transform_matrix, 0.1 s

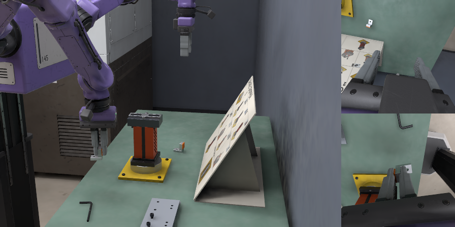R 341 -151 125, 1 0 -100, -95 -31 -1, 12. L 461 337 331, 0 -1 -100, -12 99 0, 72. Base. Camera 838 -1147 593, -27 91 -31, 96 28 0
right matrix: 0.309 -0.951 0.013 0.341 -0.951 -0.309 -0.002 -0.151 0.006 -0.012 -1.000 0.125; gripper: 0.012
left matrix: -0.992 -0.124 -0.004 0.461 -0.124 0.992 -0.005 0.337 0.004 -0.005 -1.000 0.331; gripper: 0.072
base: 0.000 0.000 0.000

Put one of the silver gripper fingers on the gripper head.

right matrix: 0.245 -0.970 0.004 0.356 -0.970 -0.245 0.001 -0.109 0.000 -0.004 -1.000 0.174; gripper: 0.000
left matrix: -0.992 -0.124 -0.004 0.461 -0.124 0.992 -0.005 0.337 0.005 -0.005 -1.000 0.331
